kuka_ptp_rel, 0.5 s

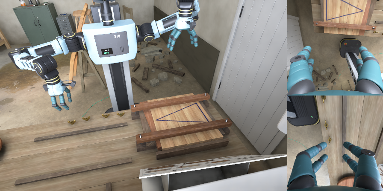R joints 83 69 -75 114 91 -98 50, 429 -293 174, 0 0 -100, 99 -11 0, 39, tips 18 -28 131, 19 28 131, -19 28 131, -19 -28 131. L joints 142 68 -109 102 -64 115 -53, 388 337 372, 0 0 -100, 0 -100 0, 112, tips 19 66 131, 19 -66 131, -19 -66 131, -19 66 131. Torso joints 579. Base. Camera 1104 -19 676, -77 15 -62, 24 97 -6

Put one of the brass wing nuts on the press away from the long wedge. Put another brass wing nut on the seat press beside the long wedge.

R: PTP_REL {A1 0.03, A2 0.31, A3 0.08, A4 0.42, A5 0.08, A6 0.00, A7 0.12}
R: GRIP(39.8)
L: PTP_REL {A1 0.20, A2 0.24, A3 0.09, A4 0.32, A5 0.08, A6 0.14, A7 0.17}
SET_base({forward -16.9, left 5.2, turn_left -2.59})
